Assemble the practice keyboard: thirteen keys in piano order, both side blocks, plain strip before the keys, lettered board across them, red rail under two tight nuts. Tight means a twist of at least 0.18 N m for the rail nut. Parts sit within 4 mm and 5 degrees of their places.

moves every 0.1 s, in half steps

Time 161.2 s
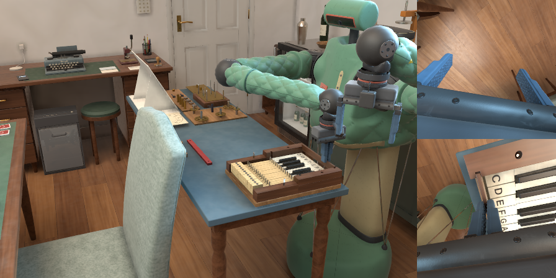C524 R600668582500600500407500464005e520609680 L593602482500600500587500451110e701601517

R501508503
R501508503
R501508503
R501508503
R501506503
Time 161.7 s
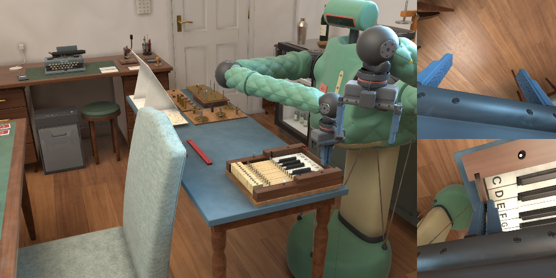C524 R600671582500600500407500464005e520611680 L593602482500600500587500451110e701601517

R501506503
R501508503
R501510503
R501508503
R501508503
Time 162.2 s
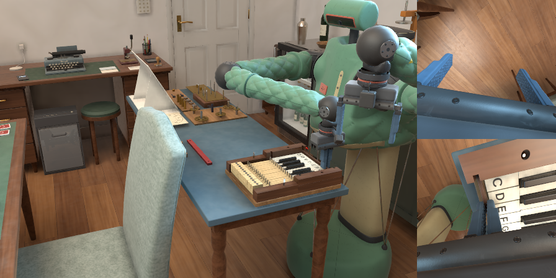C524 R600674582500600500407500464005e520612680 L593602482500600500587500451110e701601517

R502508501
R502508501
hold
R501500503
hold
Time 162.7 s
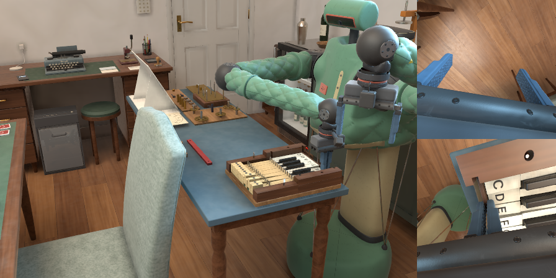C524 R600676582500600500407500464005e520613680 L593602482500600500587500451110e701601517

hold
R501496503500500500514
R501496503500500500507
hold
hold
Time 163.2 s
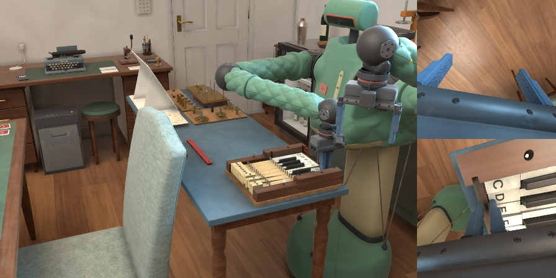C524 R600676582500600500407500464012e520613680 L593602482500600500587500451110e701601517

hold
R501486503
R501470503
R498444504
R492420507500500500512
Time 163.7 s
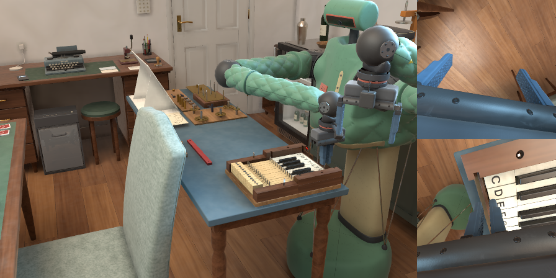C524 R600670582500600500407500464012e520610680 L593602482500600500587500451110e701601517

R473408513500502500500
R453414521
R431430530499502502500
R413452534
R405476537501502503500
